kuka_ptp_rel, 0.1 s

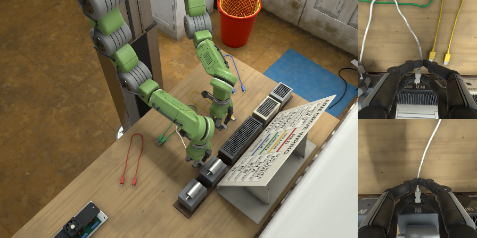R joints 1 -2 18 79 140 118 49, 458 -205 48, -2 0 -100, 1 100 0, 0, tips 18 -3 146, 18 5 146, -18 11 145, -18 -10 146. L joints -34 6 11 84 139 120 82, 431 -35 82, 5 -3 -100, 1 100 -3, 0, tips 19 16 145, 18 5 142, -18 -10 145, -18 12 146. Torso joints 845. Base. Camera 790 -643 1240, -36 38 -85, 75 66 -3

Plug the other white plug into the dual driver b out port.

R: PTP_REL {A1 0.07, A2 0.47, A3 -0.22, A4 -0.36, A5 0.58, A6 -0.71, A7 -0.11}
L: PTP_REL {A1 0.05, A2 0.14, A3 -0.06, A4 -0.16, A5 0.07, A6 -0.07, A7 -0.01}
